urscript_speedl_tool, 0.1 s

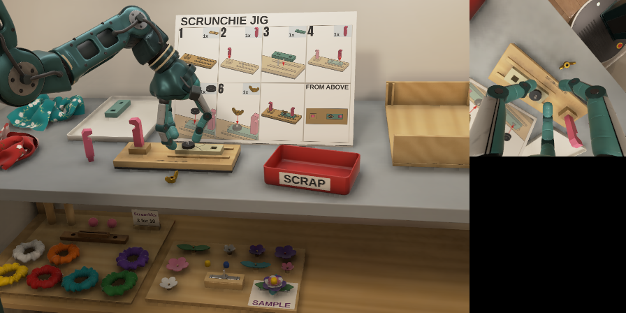R -140 465 1081, 0 100 0, -100 0 -2, 44, tips 0 -30 153, 26 15 152, -26 15 152. Camera 541, -3 43 90, 100 6 0

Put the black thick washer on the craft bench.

speedl(in_tool([-0.080, -0.018, 0.012, 0.00, 0.00, 0.50]), a=5)
rq_move(179)
set_thumb([0.000, 0.000, 0.000])
set_index([0.000, 0.000, 0.000])
set_middle([0.000, 0.000, 0.000])
